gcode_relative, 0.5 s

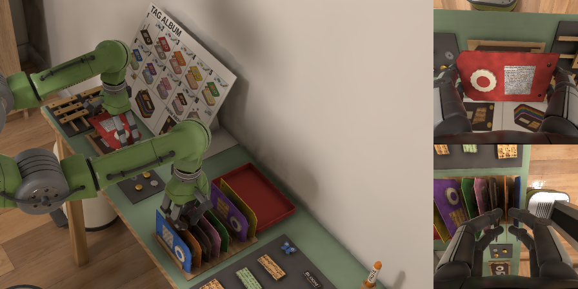R 476 -244 125, 0 0 -100, -100 -7 0, 8, tips 18 -12 146, 18 12 147, -18 12 146, -18 -12 146. L 492 160 60, -1 -1 -100, -7 100 -1, 126, tips 18 82 141, 18 -83 142, -18 -83 141, -18 83 141. Base. Camera -11 -1001 1239, 43 58 -70, 84 -53 8

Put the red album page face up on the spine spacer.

T2 G91 G1 X0.3 Y-0.4 Z-9.9 A0.0 B0.2 C0.0 S126.1
